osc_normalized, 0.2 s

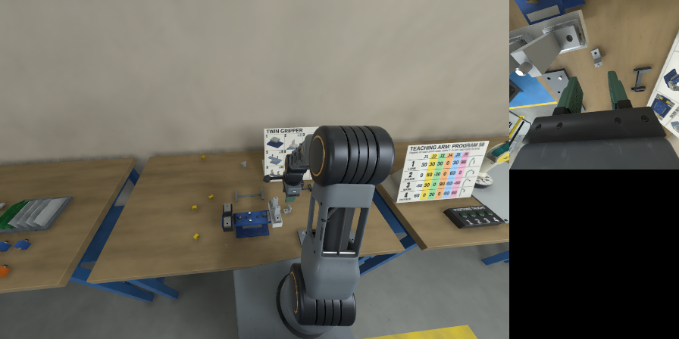R 424 -70 149, -1 0 -100, 99 -10 -1, 43. Base. Head -10 46. Camera 19 152 763, 68 -12 -72, -17 -98 0

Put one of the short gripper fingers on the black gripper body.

[0.006, -0.004, -0.251, -0.001, -0.011, 0.220, 0.08, 0.000, 0.000, 0.000, 0.000, 0.000]
